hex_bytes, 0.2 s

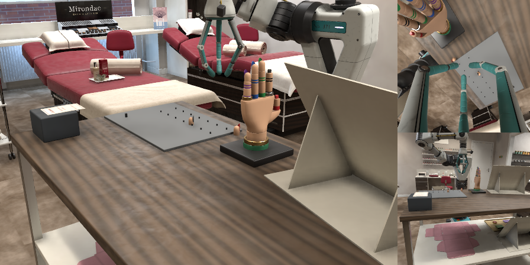R 55 229 1168, 0 100 0, -87 0 50, 31, tips 0 -22 199, 19 11 199, -19 11 200. Base. Camera 1285, -1 33 94, 100 2 0

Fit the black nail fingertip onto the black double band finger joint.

7A894D8DC80F803A8FD0D8007EC802800800800800800800800800800
